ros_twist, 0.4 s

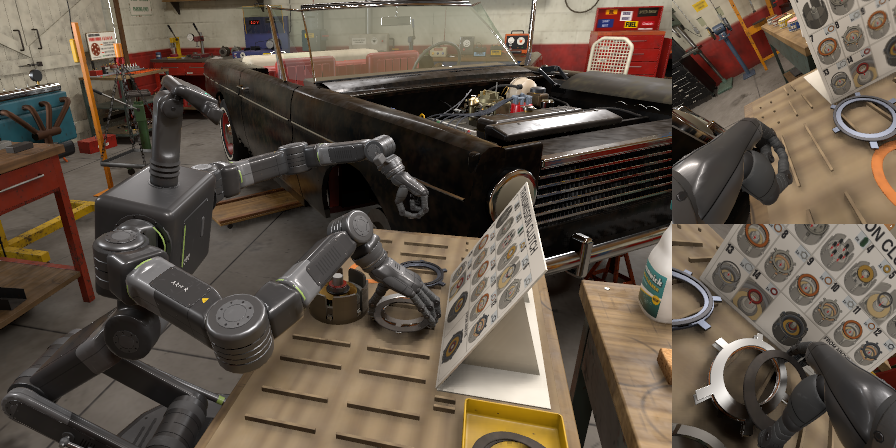R 617 -130 51, 1 -1 -100, 100 -6 1, 96, tips 16 -17 119, 21 113 120, 4 114 121, -12 109 121, -28 107 101. L 649 279 94, -4 -24 -97, -99 16 0, 0, tips 17 -41 106, 20 -50 107, 7 -44 68, -10 -42 60, -22 -41 54. Base. Camera 589 -1014 642, -11 91 -40, 99 11 -3

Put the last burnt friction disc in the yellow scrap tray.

right_twist: {linear: {x: -0.014, y: -0.126, z: 0.005}, angular: {x: 0.01, y: -0.03, z: -0.13}}
right_gripper: {position: 0.096}
right_thumb: {thumb_x: 0.000, thumb_y: 0.000, thumb_z: 0.000}
right_index: {index_x: 0.000, index_y: 0.000, index_z: 0.000}
right_middle: {middle_x: 0.000, middle_y: 0.000, middle_z: 0.000}
right_ring: {ring_x: 0.000, ring_y: 0.000, ring_z: 0.000}
right_little: {little_x: 0.000, little_y: 0.000, little_z: 0.000}
left_twist: {linear: {x: 0.000, y: -0.001, z: 0.000}, angular: {x: 0.00, y: 0.00, z: 0.00}}
left_gripper: {position: 0.000}
left_thumb: {thumb_x: 0.000, thumb_y: 0.000, thumb_z: 0.000}
left_index: {index_x: 0.000, index_y: 0.000, index_z: 0.000}
left_middle: {middle_x: 0.000, middle_y: 0.000, middle_z: 0.000}
left_ring: {ring_x: 0.000, ring_y: 0.000, ring_z: 0.000}
left_little: {little_x: 0.000, little_y: 0.000, little_z: 0.000}
cmd_vel: {linear: {x: 0.000, y: 0.000}, angular: {z: 0.000}}
